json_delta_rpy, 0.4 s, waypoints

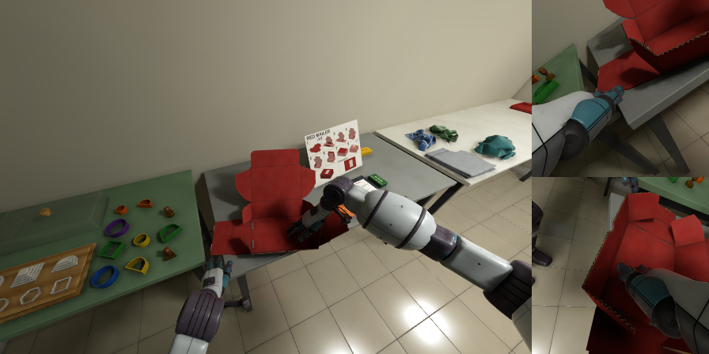R 561 -230 823, -4 -39 -92, 11 91 -39, 35, tips 72 128 92, 38 177 119, 6 189 126. L 342 157 789, -8 -3 -100, -94 -34 8, 35, tips 72 -128 92, 38 -178 120, 6 -189 126. Base. Head 0 42. Camera 156 0 1516, 74 0 -67, 0 -100 0

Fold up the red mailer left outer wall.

{"right": {"position": {"x": -1.2, "y": -2.8, "z": -6.4}, "rotation": {"roll": -3.2, "pitch": 1.0, "yaw": -0.2}, "grip": 0.27, "thumb": {"thumb_x": 0.2, "thumb_y": -0.1, "thumb_z": 0.0}, "middle": {"middle_x": -0.7, "middle_y": -6.0, "middle_z": 6.5}}, "left": {"position": {"x": 0.8, "y": -3.0, "z": -3.4}, "rotation": {"roll": -0.5, "pitch": 1.2, "yaw": 2.7}, "thumb": {"thumb_x": -0.1, "thumb_y": -0.3, "thumb_z": 0.1}, "index": {"index_x": 0.0, "index_y": 0.2, "index_z": 0.3}}, "base": {"forward": 0.1, "left": 0.0, "turn_left": 0.0}}
